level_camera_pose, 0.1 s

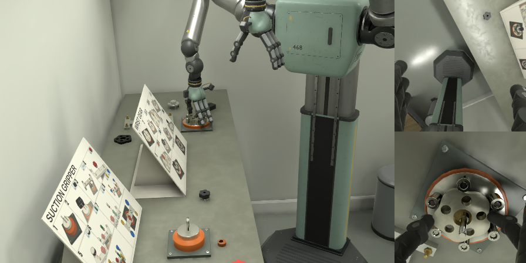R -45 776 1912, -3 100 9, 56 9 -82, 67, tips 0 -43 145, 23 88 141, 0 42 146, -23 89 140. L 156 375 1340, 0 100 0, -84 0 55, 126, tips 0 76 145, 23 -74 147, 0 -74 147, -23 -74 147. Base. Camera 826, -2 41 91, 100 5 0
R489694728497600509556509418067t500500500i500500500m500500500r500500500 L539594585500600500416500555126t500500500i500500500m500500500r500500500 B500500500

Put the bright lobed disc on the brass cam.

R489694728501600504556503417052t500519497i500502499m500472494r500499501
